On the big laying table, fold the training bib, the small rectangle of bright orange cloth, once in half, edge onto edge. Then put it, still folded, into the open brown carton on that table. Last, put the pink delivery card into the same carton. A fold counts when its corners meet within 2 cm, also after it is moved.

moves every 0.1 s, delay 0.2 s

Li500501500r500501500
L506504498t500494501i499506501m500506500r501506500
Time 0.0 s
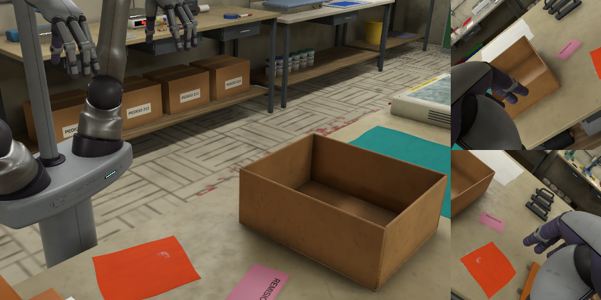C524 R430555480500600500573500432106t516488636i528615637m506616638r482616634 L466558547500600499426501568105t517512636i528385637m506384638r482384634

L514509494t500489501i499511501m500512500r501512500
L525516490t500488501i499513500m500512500r501512500
L535522486t500488500i499511500m500512500r501512500
L540526484t500489500i499510500m500512500r501512500
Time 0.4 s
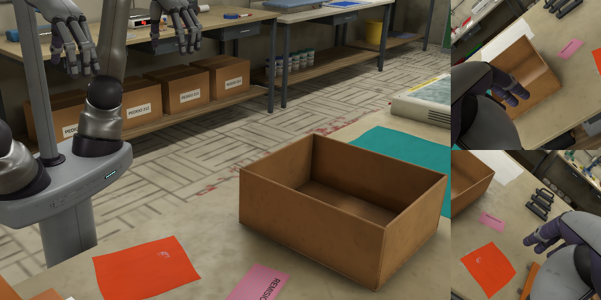C524 R430555480500600500573500432106t516488636i528615637m506616638r482616634 L472562545500600500426500568090t517502637i527396638m506395638r483395634

L542527483t500489500i499512500m500512500r501512500
L543527483t500489500i499511500m500512500r501512500
L543527483t500490500i499511500m500512500r501512500
L542527483500501500500t500491500i500505500m500505500r500505500
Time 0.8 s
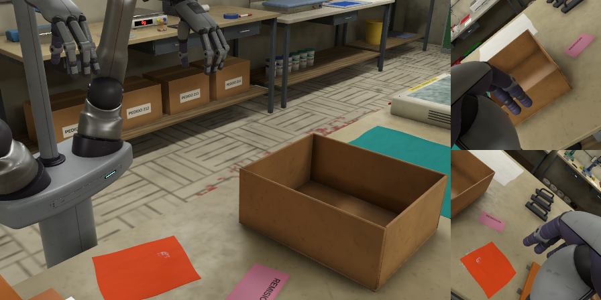C524 R430555480500600500573500432106t516488636i528615637m505616638r482616634 L491573538500600500426500568062t517488637i526410638m506410638r485410634

L543527482t500498500i499506500m500505500r500505500
L543527483t500498500m500503500
L542527483t500501500i500501500m500501500
L542527483t500493499i500504499m500502499
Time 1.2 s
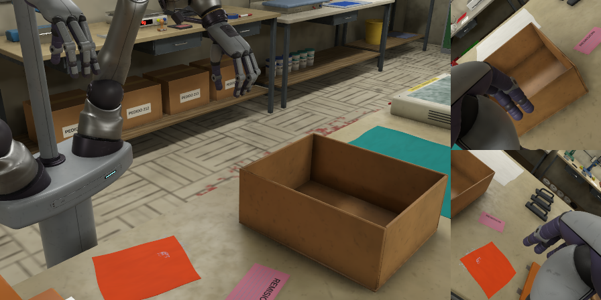C524 R430555480500600500573500432106t516488636i528615637m506616638r482616634 L510585530499600500427499569047t517482637i525418638m505418638r485417634

L543527482t500497500i500501500m500501500
L542526483t500495499i500503499m500502499
L541527484t500501500i500499500m500500501
L534527487t500501500
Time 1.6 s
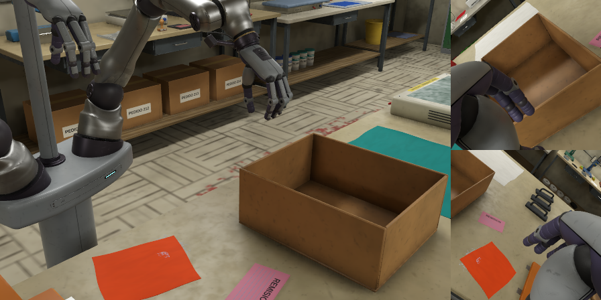C524 R430555480500600500573500432106t516488636i528615637m506616638r482616634 L531598522499600500427499569040t517477637i525421638m506419637r485418634

L524526490m500499500
L516524493
L510524495
L506524497
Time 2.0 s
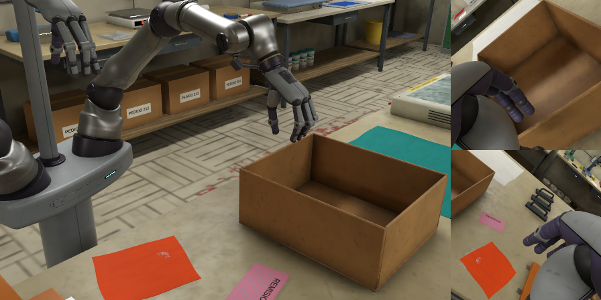C524 R430555480500600500573500432106t516488636i528615637m506616638r482616634 L540608519499600500427499569042t517478637i525420638m505419638r485418634

L503523499
L501515500
L500506500
hold
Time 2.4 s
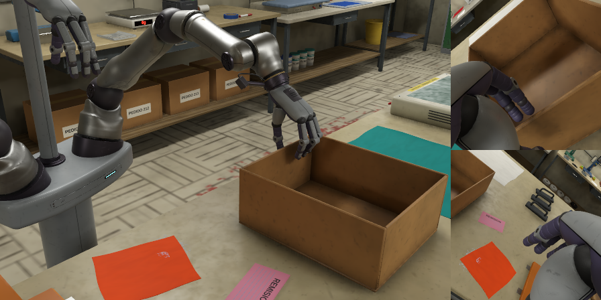C524 R430555480500600500573500432106t516488636i528615637m505616638r482616634 L542618518500600500427500569042t517478637i525420638m506418637r485418634

L500500500
L500500500500501500500r500501500
Lt500495500i500504500m500504500r500505500
Lr500505500
Li500504500m500504500r500505500
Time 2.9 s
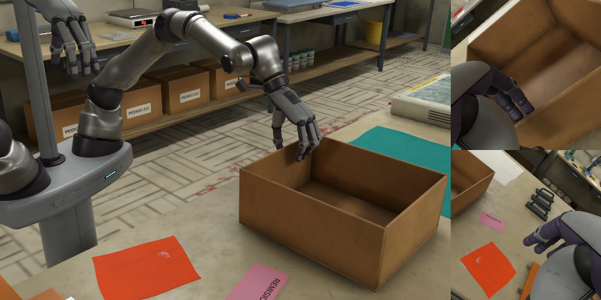C524 R430555480500600500573500432106t516488636i528615637m506616638r482616634 L542618518500600500428500569042t517478637i525420638m505419637r486419634

Lt500496500i500504500m500504500r500505500
Li500504500m500504500r500505500
Lt500496500i500504500m500504500r500505500
Lt500496500i500504500m500504500r500505500
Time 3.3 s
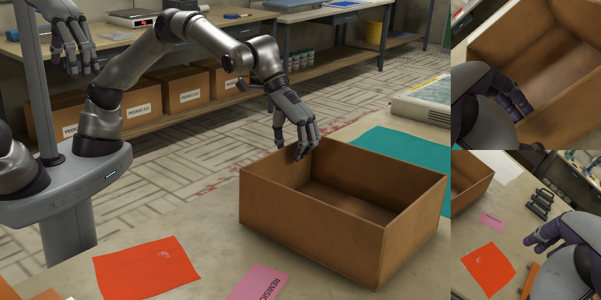C524 R430555480500600500573500432106t516488636i528615637m505616638r482616634 L542618518500600500428500569031t517472637i525425638m505424637r486426634

Lt500496500i500504500m500504500r500505500
Lt500496500i500504500m500504500r500505500
Lt499496500i500504500m500504500r500505500
Lt499496500i500504500m500504500r500505500
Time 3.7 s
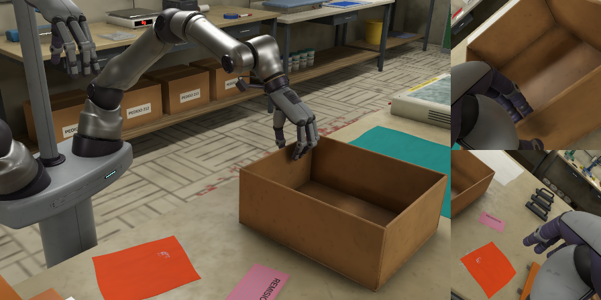C524 R430555480500600500573500432106t516488636i528615637m505616638r482616634 L542618518500600500428500569021t517468637i524430638m505429637r487432634

Lt500496500i500504500m500504500r500505500
Lt500496500i500504500m500504500r500505500
Lt500496500i500504500m500504500r500501500
Lt500496500i500505500m500504500
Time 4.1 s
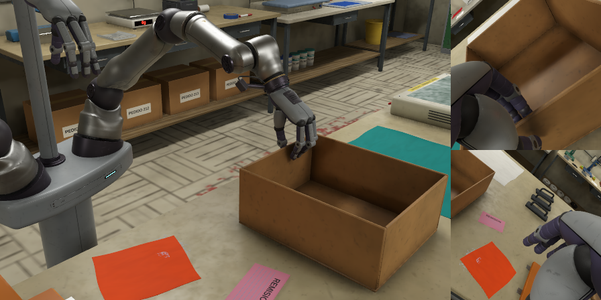C524 R430555480500600500573500432106t516488636i528615637m506616638r482616634 L542618518500600500428500569011t517463637i524435638m506434637r487438634

Lt500495500i500505500m500504500
Lt500495500i500503500m500504500
Lt500501500i500499500m500504501
Lt500496499i500503499m500500499r500501499
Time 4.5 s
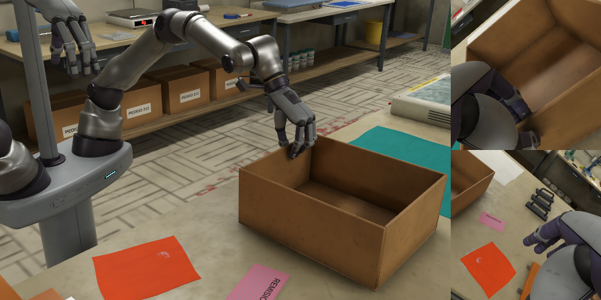C524 R430555480500600500573500432106t516488636i528615637m506616638r482616634 L542618518500600500428500569003t517459637i523440638m505439638r487438634

Lt501491497i499506498m500501499r500502499
Lt501486495i499508497m500502498
Lm500503498
Li499508497m500504498
Lt501488496
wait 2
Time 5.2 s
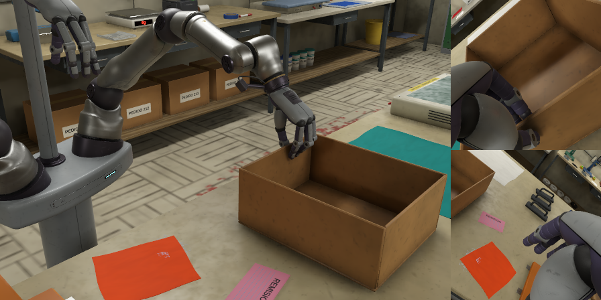C524 R430555480500600500573500432106t516488636i528615637m506616638r482616634 L542618518500600500428500569001t517458637i523440638m505440637r487440633

L493500502500498500500
L486500505500497500500
L481500506500497500500
L481500505500497500500
L482500505500497500500
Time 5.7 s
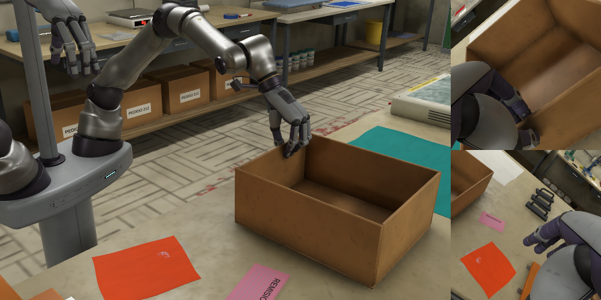C524 R430555480500600500573500432106t516488636i528615637m506616638r482616634 L537618520500600500425500566001t517458637i523440638m506440637r487440633

L486500505500497500500
L492500503
hold
hold
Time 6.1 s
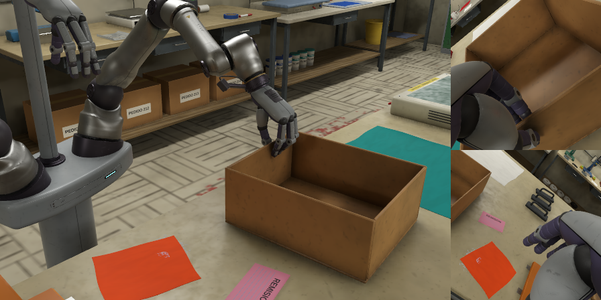C524 R430555480500600500573500432106t516488636i528615637m505616638r482616634 L531618521500600500423500564001t517458637i523440638m505440637r487440633

Lt501491497i500506498m500502499
Lt500497499i500502499m500501499
Lt500501500i500499500m500499500r500499500
Lt500501500i500499500m500499500r500498500
Lt500502500i500498500m500498500r500497500
Lt500502500i500498500m500497500r500497500
Lt500505500i501493500m500494500r499494500
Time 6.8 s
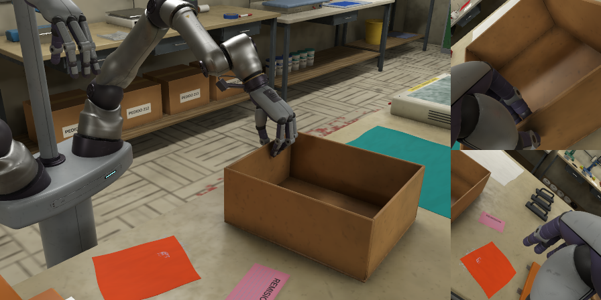C524 R430555480500600500573500432106t516488636i528615637m505616638r482616634 L531618521500600500423500564005t517460637i523438638m505438637r487438633

Lt500510500i501489500m500489500r499491500
Lt500512500i501488500m500488500r499488500
hold
Lt500504500
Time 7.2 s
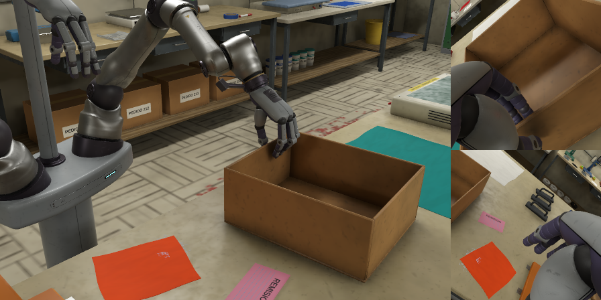C524 R430555480500600500573500432106t516488636i528615637m505616638r482616634 L531618521500600500423500564025t516469637i524428638m506427637r486428633

hold
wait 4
L500499500
L500493500
L500486500
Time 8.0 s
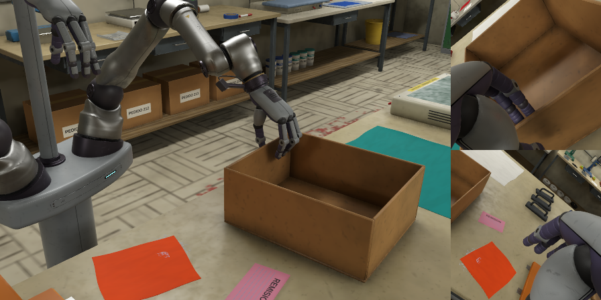C524 R430555480500600500573500432106t516488636i528615637m505616638r482616634 L531618521500600500423500564033t516473637i525424638m505424637r486423633

L500481500
L500479500
L500482500
L500487500
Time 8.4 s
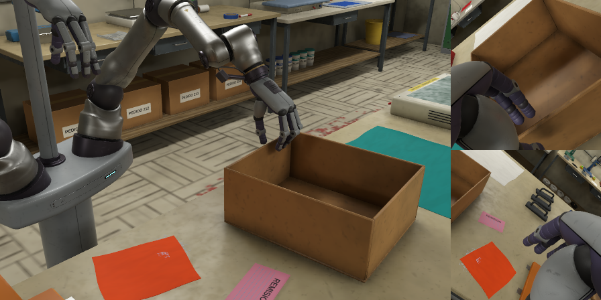C524 R430555480500600500573500432106t516488636i528615637m505616638r482616634 L531610521500600500423500564033t516473637i525424638m506424637r486423633

L500493500
hold
hold
hold
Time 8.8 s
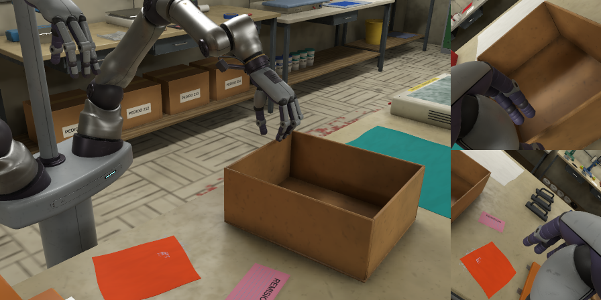C524 R430555480500600500573500432106t516488636i528615637m506616638r482616634 L531606521500600500423500564033t516473637i525424638m506424637r486423633

Lt500501500i500498500
Lt500509501i501488502m500494501r500504499
Lt500522502i502475502m500481503r501517492
Lt500531500i503471500m500470501r503536474
Lt501525498i503474497m500473500r503537464
Lt500519497m500479498r502526467
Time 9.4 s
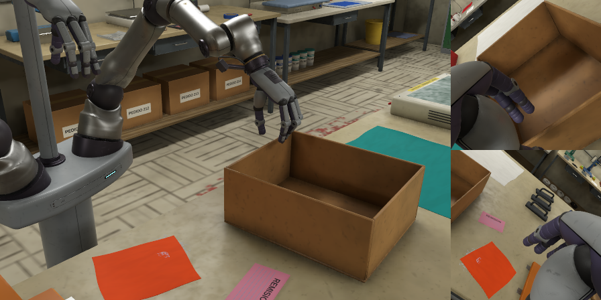C524 R430555480500600500573500432106t516488636i528615637m505616638r482616634 L531606521500600500423500564063t516488639i526406641m506411640r487435629

Lt500510498
Lr500504491
Li500499500r500501495
hold
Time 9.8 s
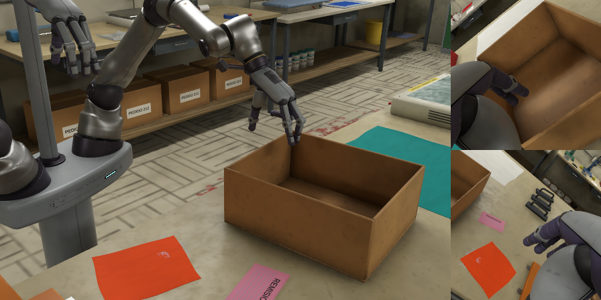C524 R430555480500600500573500432106t516488636i528615637m505616638r482616634 L531607521500600500423500564105t516512636i528386637m506385638r489469591

hold
Rr501492501
Rr503464500
Rr506435483
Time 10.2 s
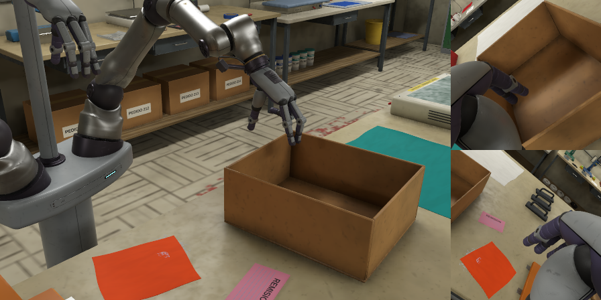C524 R430555480500600500573500432106t516488636i528615637m506616638r483614634 L531606521500600500423500564105t516513636i528385637m506385638r489469588

Rr505432465
Rr503453458
Rr501481476
Rr500494490
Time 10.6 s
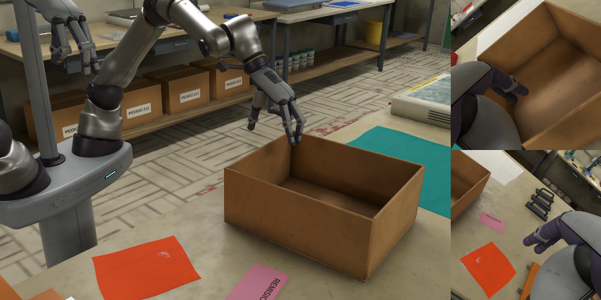C524 R430555480500600500573500432106t516488636i528615637m505616638r489538604 L531606521500600500423500564105t516513636i528385637m505385638r489469588

Rr500498493
R501503498t500505501i499495501m500494500r500498493 L497499496500501500500t500490501i499505501m500505500
R502509495500501500500t500511501i499489501m500489500 L492497489499503499500t500485501i499511501m500511500
R504517490500502500500t500512501i499488500m500488500 L484494480498506499500t500485501i499513501m500511500
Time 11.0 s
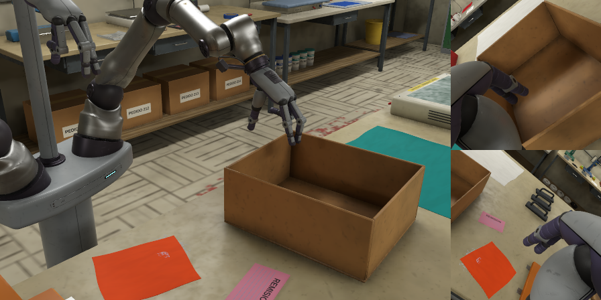C524 R430555479500600500573500432106t517489636i528613638m506614638r489531590 L530606521500600500423500564105t516510636i528386638m505385638r489469588

R506524485500503499500t500512500i499490499m500488500 L476491471497509499500t500488500i499511500m500511500
R508530481501503499500t500511500i499490500m500488500 L471489463497511499500t500488500i499509500m500511500
R509535478501503499500t500512500i499488500m500488500 L468488460497512499500t500487500i499509500m500512500
R510537477500504499500t500512500i499488500m500488500 L467489459496513499500t500488500i499509500m500512500
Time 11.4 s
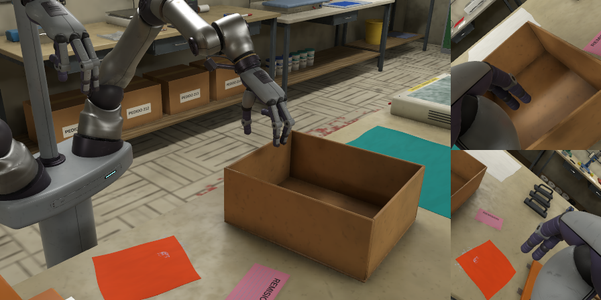C524 R432565473501600501571500429078t517504637i527599638m505599638r489531588 L521603508502600496432504573074t517492637i527401638m505400638r489469588

R509537477500504499500t500511500i499489500m500488500 L467488459496513499500t500490500i499509500m500512500
R509536478500504499500t500510500i499488500m500488500 L468488460496512499500t500491500i499509500m500513500
R510536477500504499500t500509500i499489500m500490500 L468489460496512499500t500493500i499511500m500512500
R510537477500504499500t500508500i499494500m500495500 L467490459496513499500t500498500i499506500m500506500
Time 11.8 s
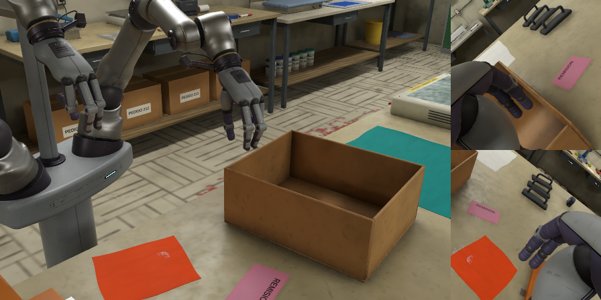C524 R437582463501600502566501425049t517518637i525584638m505583638r489531588 L507597490502600491447509585047t516478637i526413639m505416638r489469588

R509537477500504499500t500501499m500498499 L467493459496514499500t500497500i499507500m500503500
R509537478500504499500t501509498i499493499m500493498r500499497 L468501461496514499500t500495499i500505499m500504499r500501499
R509538478500505499500t500499500i500499500m500499500r500500501 L470513462497512499500t500499500m500501500r500501500
R509538479499505499500t500507499i500496499m500497499r500500498 L474526466500508500500
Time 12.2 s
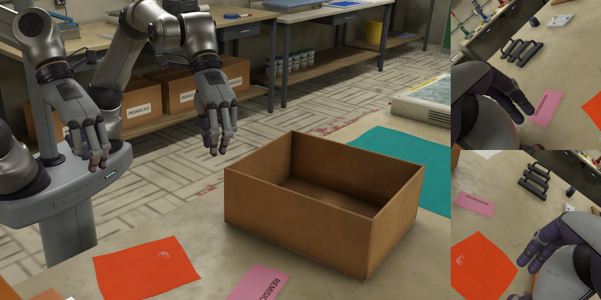C524 R441599454502600503562501421035t517525636i525576638m506576637r489530588 L493595471502599485466515593034t517473637i525422638m505424638r489469588

R509539480499503499500t499499501i500503500m500502501r500500501 L479538472502503501500t500501500r500500501
R508539481500502499500r500500501 L484546479503501502500i500499500
R507540482500501499500m500502501 L488550484504500502500
R507540484t500499500 L491551487504500501500
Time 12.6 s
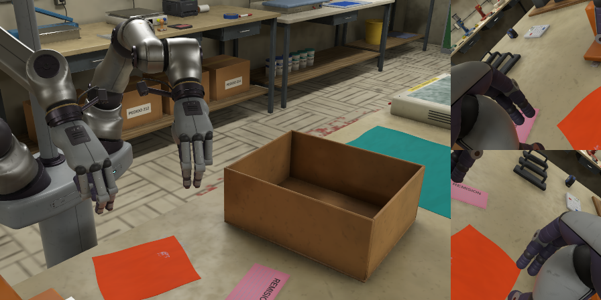C524 R445616445503600503558501418032t517528637i525576638m506575637r489530588 L483610459500599487473513595033t516473637i525424638m505424638r489470588

R506537486 L491548489503500501500
R505532488 L493542491503500501500
R503523492 L496528494
R502514496 L498516496
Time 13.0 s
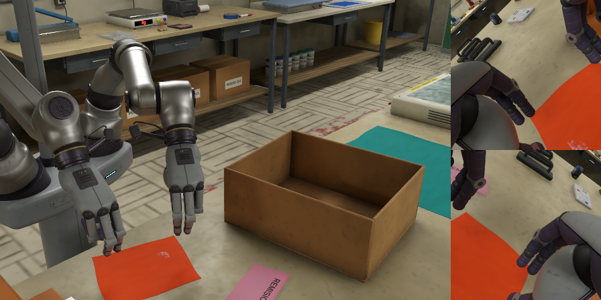C524 R448632439504600504558501418033t516527637i525576638m506576638r489530588 L479631454498600493473507596033t517473637i525423638m506424638r489470588

R500505499 L499506499
hold
hold
hold
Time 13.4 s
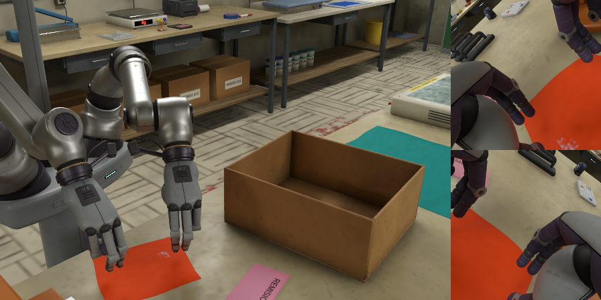C524 R448636438504600503558500418033t516527637i525576638m505576638r489530588 L479635453498600493473507596033t517473637i525423638m505424638r489470588

R500503500499500500500 L500503499502500501500
R499510501 L500509498504500501500
R499516501 L500514497504500502500
R499517501 L500515498504500502500
R499516501 L500515499
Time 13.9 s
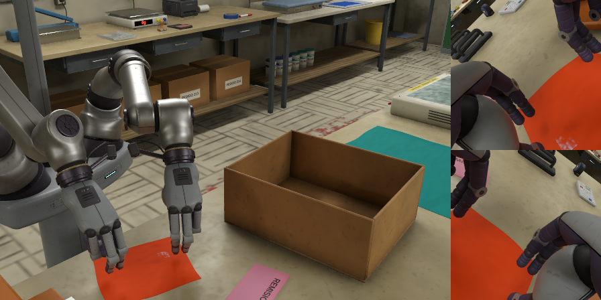C524 R448639439504600502558500418033t516527637i525576638m505576638r489530588 L479638452497600496473503596033t517473637i525423638m505424638r489470588

R500514501 L499513499
R500511500 L500510500
R500506499 L500506500
R500505500
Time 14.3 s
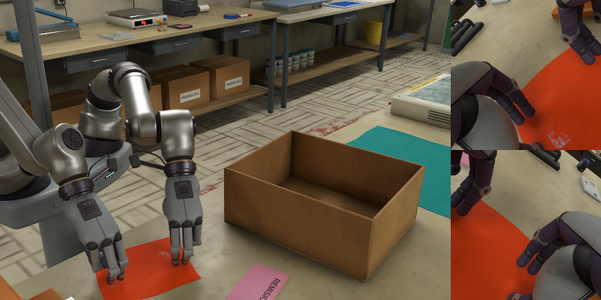C524 R447646439504600502558500418034t517526637i525576638m505576638r489530588 L479643452496600498473500596033t517473637i525423638m506425637r489470588

R500504500 Lm500498501
hold
R500503500 Lm500497501
R500503501501499500500
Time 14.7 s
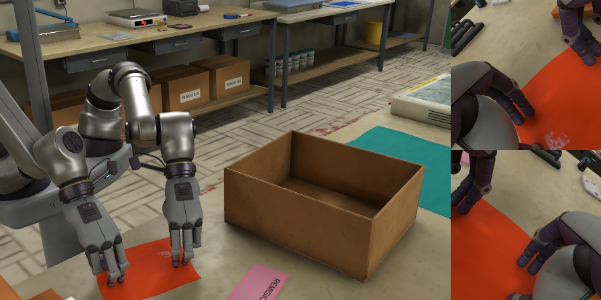C524 R447646439504600503558500418034t517526637i525576638m506576637r489530588 L479643452496600498473501596033t517473637i525423638m505425637r489470588

Rm500501501
Rm500501501 Lm500497501
Rt499500501
Lt500501501m500496502
hold
Rt499500500m500502501
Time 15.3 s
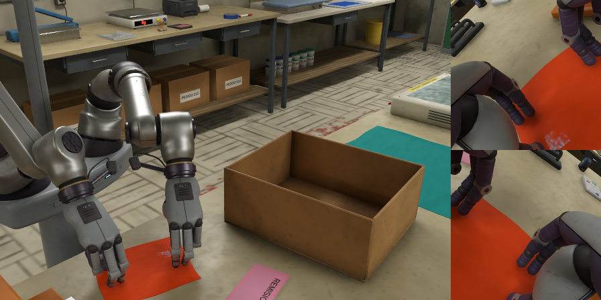C524 R447645439504600503558500419033t517527637i525576638m505576638r489530588 L479643452496600498473500596033t517473637i525423638m506424637r489470588

Rt499507499i500496500m500495500 Lt500495500i500504500m500503501
R501503500 Lt500494499m500504500
Rt500506500i500496500m500495500 Li500504500m500505500
Rt500504500i500496500m500495500 L499505501t500495500i500504500m500504500
Rt500503500i500496500m500496500 Li500504500m500504500
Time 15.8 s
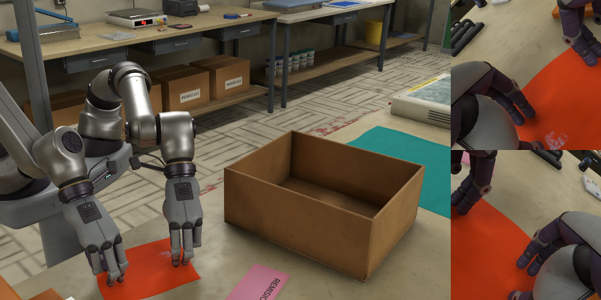C524 R448646439504600503558500419025t516532637i524573638m506572638r489530588 L479643452496600498473501596026t517469637i524426638m505427637r489470588

R500503501t500505500i500496500m500495500 Lt500497500i500504500m500503501
Ri500496500m500496500 Lt500495500i500504500m500504501
Rt500505500i500496500m500496500 Lt500495500i500504500m500504501
Rt500506499i500496500m500496500 Lt500495500i500504500m500504500
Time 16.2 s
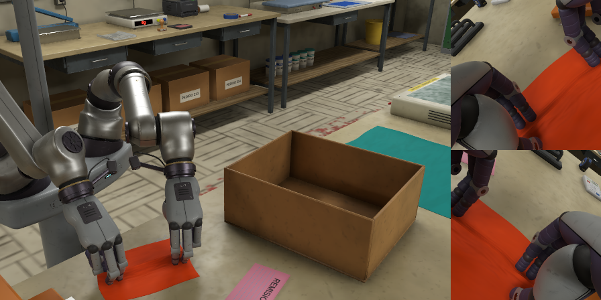C524 R447645439504600503558500419017t516535637i524568638m506567638r489530588 L478643452496600499473500596018t516466637i524431638m506432637r489470588

Ri500496500m500496500 Lt500495500i500504500m500504500
Rt500505500i500496500m500496500 Lt500495499i500504500m500504500
Ri500495500m500496500 Lt500494500i500505500m500504501
Rt500504500i500495500m500496501 Li500505500m500504501
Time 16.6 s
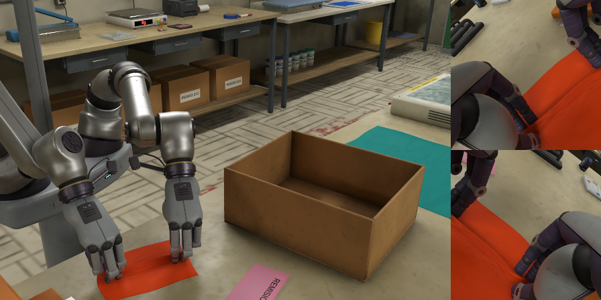C524 R447646439504600503558500419007t516540636i524564638m505562637r489530588 L478643452496600499473500596007t516461637i524436638m505438637r489470588

R500504500t500506500i500495500m500496501 Lt500497500i499506500m500504501
R500504500501500501500i500495500m500495500 Lt500500499i499507499m500505500
R500503501t500502500i500495500m500495500 Li499507499m500505500
Rt500504499i499494499m500499499 Lt500497499m500503500
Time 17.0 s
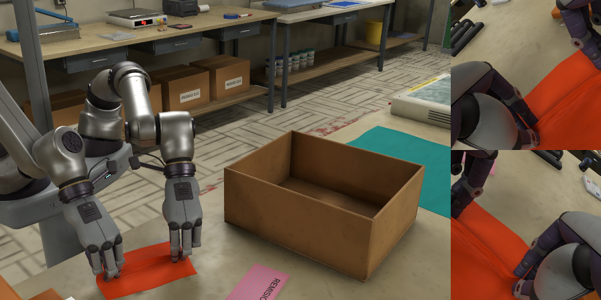C524 R448645439504600503558500419000t516542638i523559638m506558638r489530588 L478643452496600498473500596001t516458638i523440639m506443638r489470588

R500504501500500500500t501516495i499493497m500494497r500500498 L500505501501500500500t501486496i500505498m500503498r500500498
Rt503527490i499488495m500489494r500498495 Lt503476492i499510495m500507495r500502495
Rt504535486i499484493m500485492 L499505500t504468487i499514493m500511493
R500503501r500499495 Lr500501495
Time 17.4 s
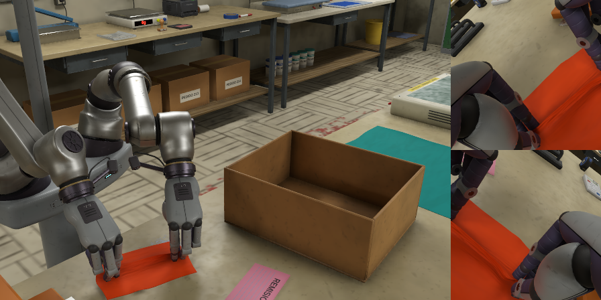C524 R448645439504600504558501419000t516541638i523557639m505557638r489530587 L478643452496600499473500596000t516459637i523443638m505445637r489470587

Rr500499495 L500504500r500501495
Rr500499495 Lr500501495
Rr500499495 Lr500501495
Rr500499495 Lr500501495
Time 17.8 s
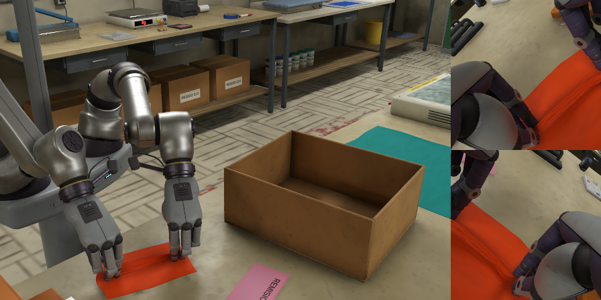C524 R448645439504600503558501419000t517543638i523558639m506557638r489528581 L478643452496600499473500596000t517457637i523442638m506445637r489472581

R500501501499501500500r500499495 L501502500499500499500r500501495
R500496501497502499500r500500495 L502497500496501498500r500500495
R501491502494502497500r500500496 L503491499494502498500
R503486502492502496500t503533486r500501497 L504486499492503497500r500499497
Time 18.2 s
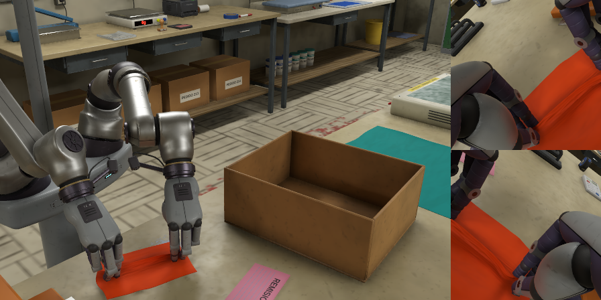C524 R448645439504600502557500418000t517543638i523559639m505556638r489527574 L478643452497600498473501596000t517457637i523442638m506445637r489473574

R504484500492503497500 L505484497491503497500
R504484500492503497500 L506483496491502497500
R505486500492503497500 L506485495492503497500
R505487500492504497500 L506487495492504497500
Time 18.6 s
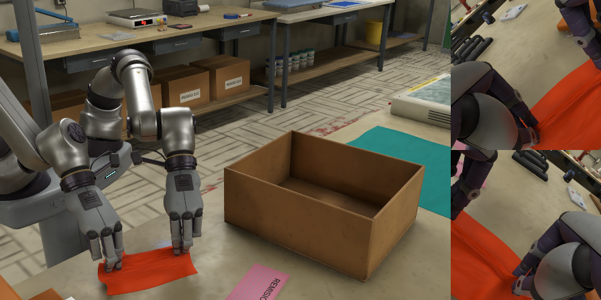C524 R449639439509599491554487417000t517543638i523559639m506556638r489528571 L481637450501599486477514596000t517457637i523442638m506445637r489472571

R505488499492505497500 L508489494492505497500
R505489499492505498500 L508488494492505498500
R506490498493505498500 L508489493493505498500
R507489498493506498500 L509489492493506498500
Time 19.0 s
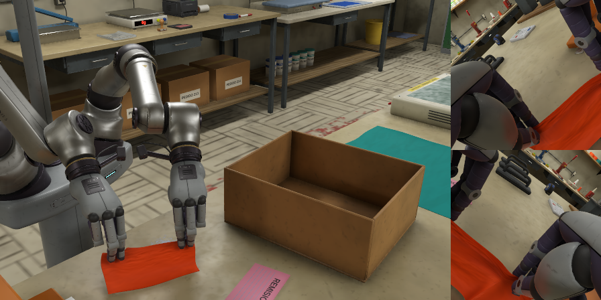C524 R451633438513597478548475416000t517543638i523559639m505556638r489528571 L484631447504596474484526595000t517457637i523443638m506445637r489472571

R508489497492506498500 L509490491493506498500
R508489497492505498500m500486492 L511489491492505498500
R507490497493505498500 L510490491493505499500
R506492498495504499500 L508493493495504499500
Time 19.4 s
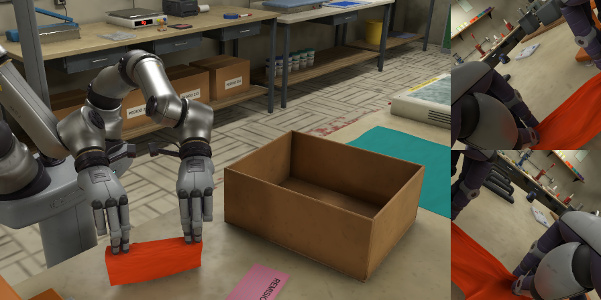C524 R455628436514592464539462416000t517543638i523558639m505555638r489528571 L488626443505592462494539592000t517457637i523443638m505445637r489472571

R504495498497503499500 L505495495496502499500
R502497499498501500500
R500500500499500500500
hold
